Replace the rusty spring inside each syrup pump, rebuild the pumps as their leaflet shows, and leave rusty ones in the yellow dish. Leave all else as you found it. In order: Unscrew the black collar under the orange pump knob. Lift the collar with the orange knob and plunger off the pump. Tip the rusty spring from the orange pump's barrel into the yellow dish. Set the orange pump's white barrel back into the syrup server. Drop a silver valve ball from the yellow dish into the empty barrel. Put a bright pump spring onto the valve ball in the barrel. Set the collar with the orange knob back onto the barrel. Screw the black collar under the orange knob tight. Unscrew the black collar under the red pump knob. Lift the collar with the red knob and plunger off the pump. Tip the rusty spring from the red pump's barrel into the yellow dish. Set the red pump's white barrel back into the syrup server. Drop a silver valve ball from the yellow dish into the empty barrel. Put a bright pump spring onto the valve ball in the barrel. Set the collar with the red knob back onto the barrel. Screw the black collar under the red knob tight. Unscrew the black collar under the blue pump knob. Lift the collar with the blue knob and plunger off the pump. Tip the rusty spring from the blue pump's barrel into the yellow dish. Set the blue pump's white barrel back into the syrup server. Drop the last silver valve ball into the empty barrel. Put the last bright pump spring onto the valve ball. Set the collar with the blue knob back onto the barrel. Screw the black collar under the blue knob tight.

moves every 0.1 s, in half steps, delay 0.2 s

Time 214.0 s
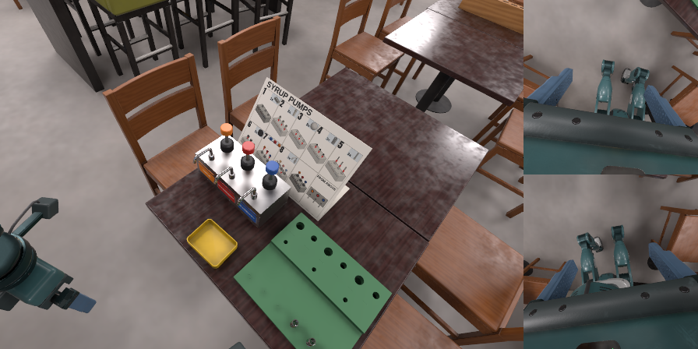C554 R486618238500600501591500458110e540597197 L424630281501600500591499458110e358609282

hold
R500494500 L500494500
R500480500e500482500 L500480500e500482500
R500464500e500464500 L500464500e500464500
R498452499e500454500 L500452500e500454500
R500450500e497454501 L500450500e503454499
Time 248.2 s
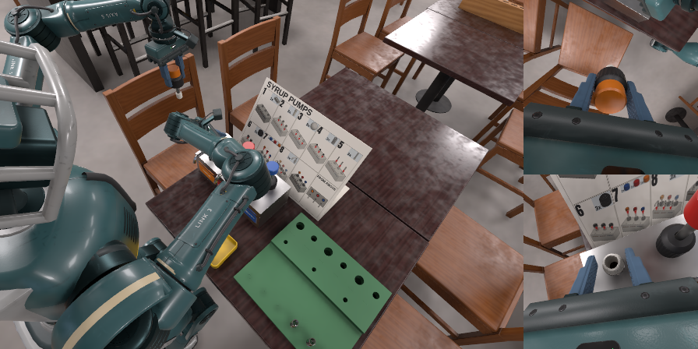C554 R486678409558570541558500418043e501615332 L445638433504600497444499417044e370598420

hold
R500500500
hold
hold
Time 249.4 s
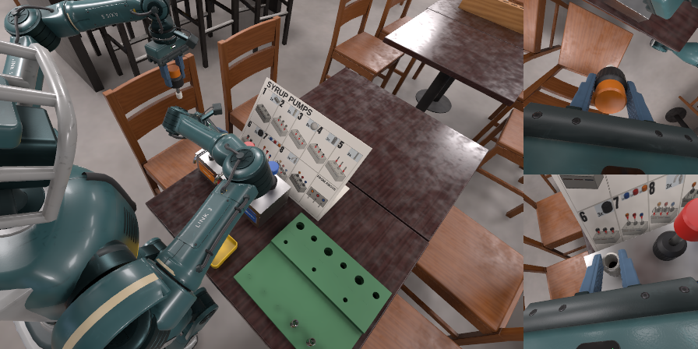C554 R486667409558571541558500418024e502609331 L445638433504600497444499417044e370598420

R500404500
R497406496
R494426481503494504500
R489452463506486510500
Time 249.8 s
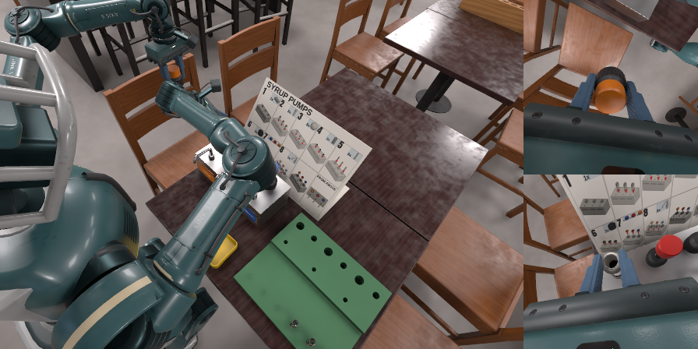C554 R486645408557571541558500419024e502598328 L445638433504600497444499417044e370598420

R485480436507476517500e572496438
R481498414508468524500
R479508395508462529500
R476508384506458532500
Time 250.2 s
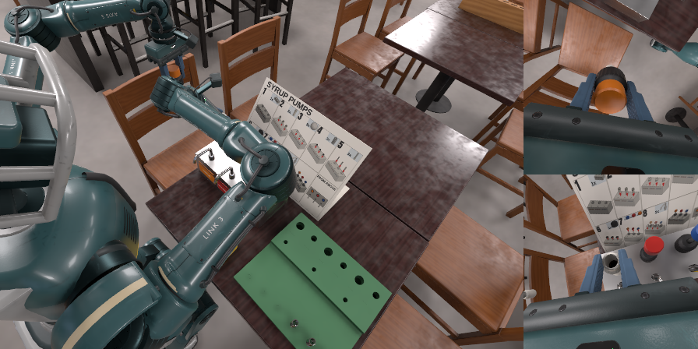C554 R482641393538575555572514432024e516596316 L445638433504600497444499417044e370598420

R473510381503456535500
R473512381500454536500
R472512383497454537500
R473516385494454538500
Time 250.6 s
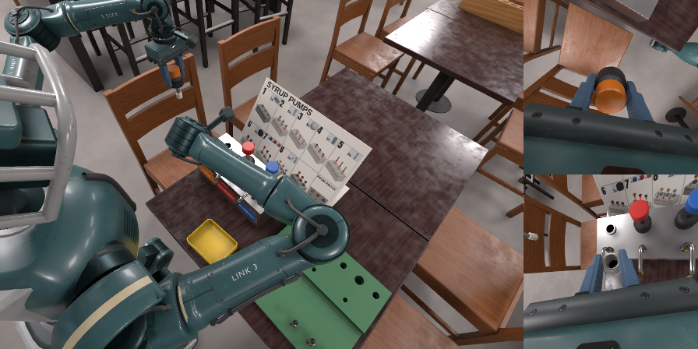C554 R478643371504578563583532455024e534605289 L445638433504600497444499417044e370598420

R475532391489456544500
R476550401485460551500
R479574422479470559500
R484594443475480563500
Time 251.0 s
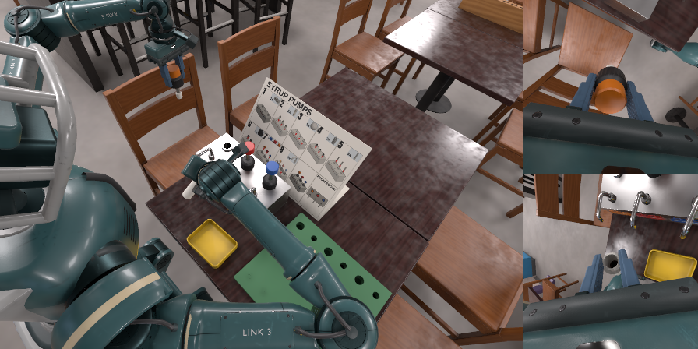C554 R472651346456575550578560479024e538619259 L445638433504600497444499417044e370598420

R491602469475490559500
R495598488478496552500e489562490
R496582498481498542500
R498566499484500532500
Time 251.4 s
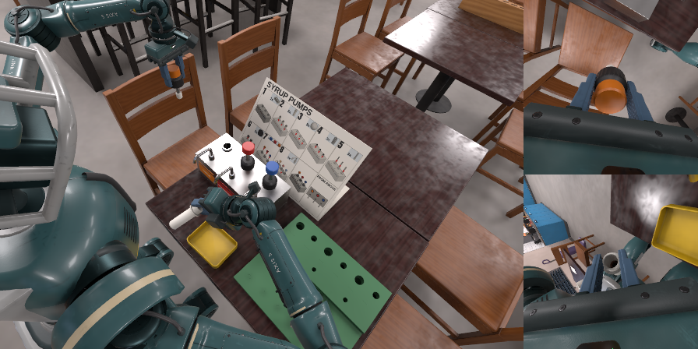C554 R470672340425557534549582471024e536634250 L445638433504600497444499417044e370598420

R499544497489500521500
R499528497494500512500
R500512500
hold
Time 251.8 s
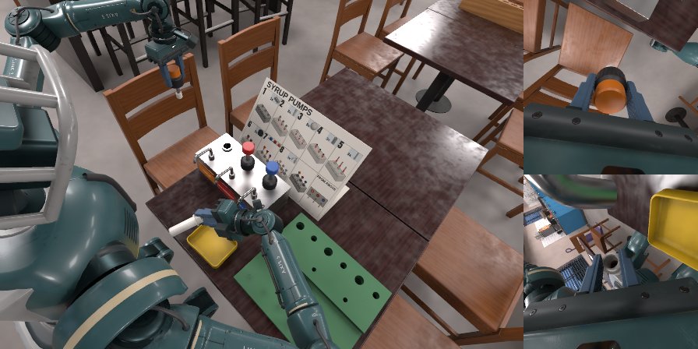C554 R470680340417548530537586465024e534642251 L445638433504600497444499417044e370598420

hold
hold
R498510499498506504500
R498522499495512509500
R499540497493524514500
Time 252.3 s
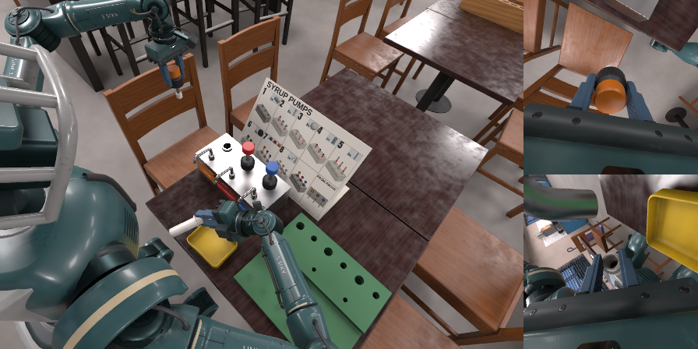C554 R470680340418548530537586465024e534642251 L445638433504600497444499417044e370598420

R500556496488534519500
R500562496482540522500
R501558498474544525500
R501544498465542525500e494500486
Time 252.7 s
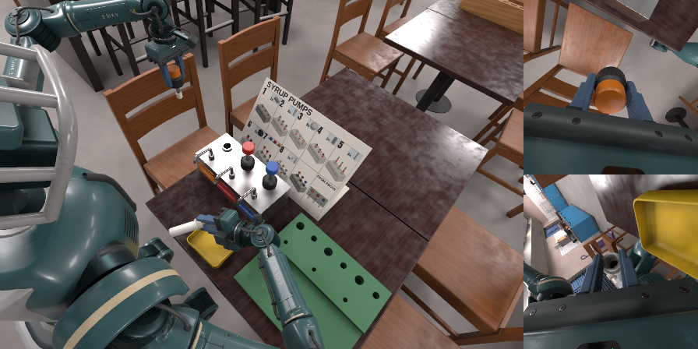C554 R470690339420541543519586453024e531647245 L445638433504600497444499417044e370598420

R500528500458536526500e502490496
R502518501455532527500
R500516500455530527500
R500510500456530525500
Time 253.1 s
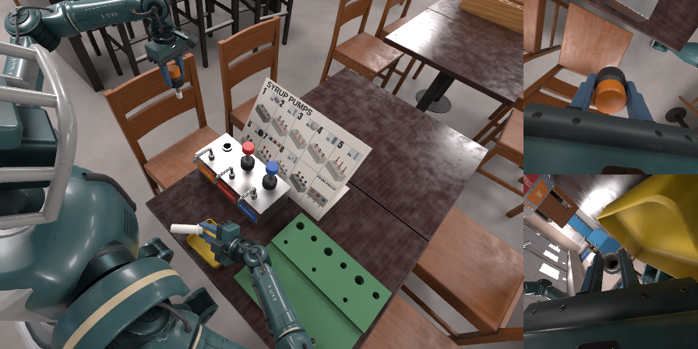C554 R470699339427541555483567428024e530647243 L445638433504600497444499417044e370598420

R500506500454528524500
R501506498454528524500
R501506498458528526500
R498504499461524528500
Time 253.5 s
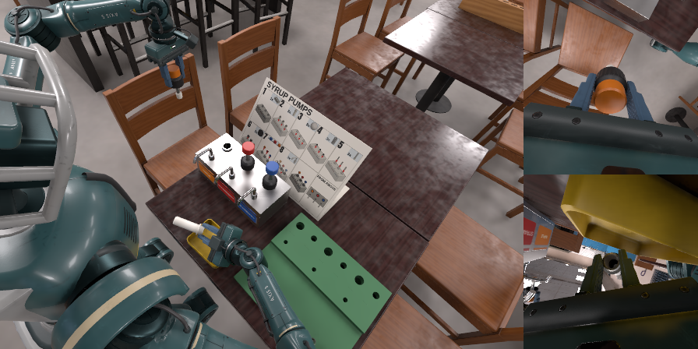C554 R470701339431546556460540418024e532643245 L445638433504600497444499417044e370598420

R498500499464522531500
R498498499466518532500e504494509
R499496497469516534500
R498496499474514534500
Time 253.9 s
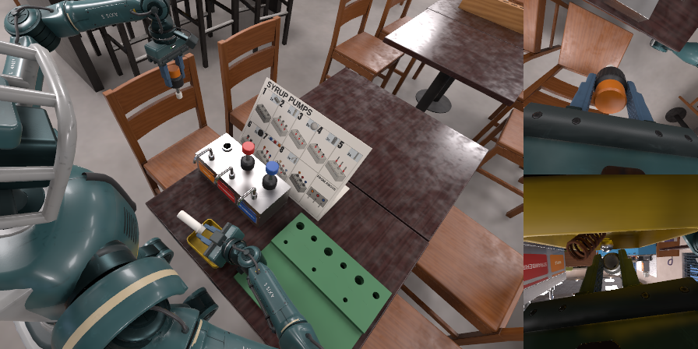C554 R470702339431547555440505420024e533641247 L445638433504600497444499417044e370598420

R500498500479512532500
R500496500486508524500
R499498497491506518500
hold
